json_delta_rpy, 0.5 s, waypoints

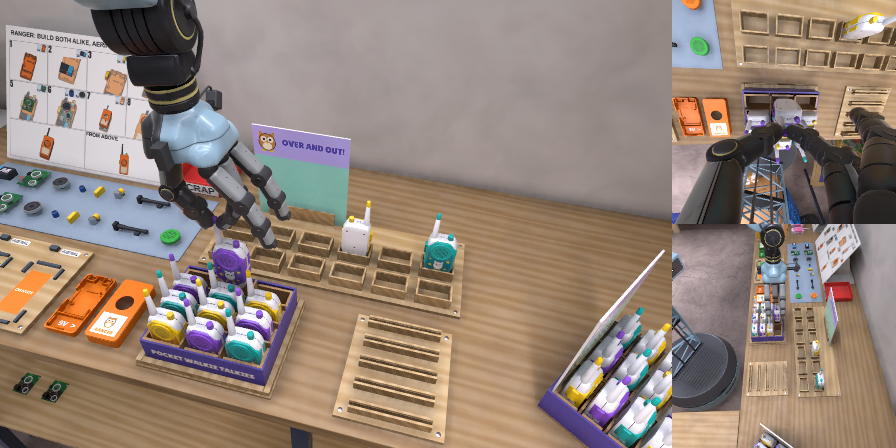R 609 289 204, 5 -11 -99, 45 -88 12, 1, tips 0 -13 175, 30 94 176, 0 11 178, -30 95 176. Camera 341 -167 650, 57 48 -67, 66 -75 3

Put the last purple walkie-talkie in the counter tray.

{"arm": {"position": {"x": 0.0, "y": 0.0, "z": -25.0}, "rotation": {"roll": 0.7, "pitch": 0.0, "yaw": 0.6}, "grip": 0.00, "thumb": {"thumb_x": 0.0, "thumb_y": 27.5, "thumb_z": -14.7}, "index": {"index_x": 0.0, "index_y": 0.1, "index_z": -0.1}, "middle": {"middle_x": 0.0, "middle_y": -41.1, "middle_z": -25.9}, "ring": {"ring_x": 0.0, "ring_y": -0.4, "ring_z": 0.2}}}
